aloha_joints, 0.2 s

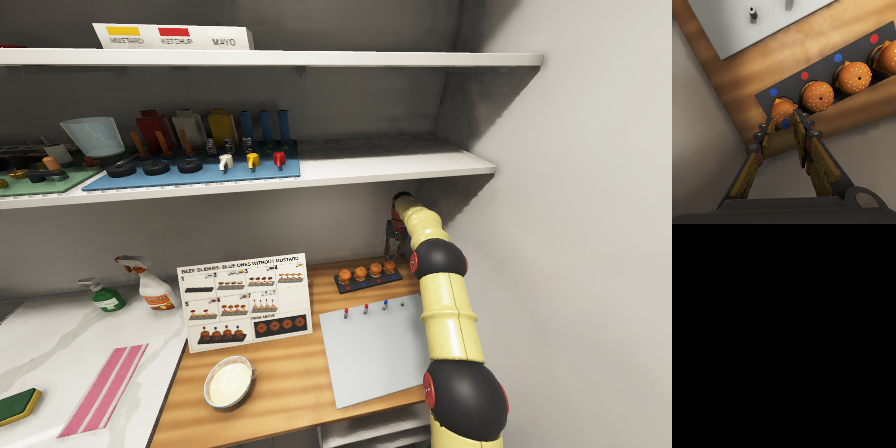R joints 7 47 13 46 1 75 3, 812 -95 105, -2 2 -100, 19 98 2, 30. Torso joints 198. Base. Camera 70 187 807, 82 -3 -57, -4 -100 0
[0.129, 0.819, 0.222, 0.802, 0.021, 1.317, 0.056, 0.23, 0.198, 0.000, 0.000, 0.000]

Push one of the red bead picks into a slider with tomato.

[0.129, 0.814, 0.216, 0.800, 0.020, 1.329, 0.057, 0.23, 0.198, 0.000, 0.000, 0.000]
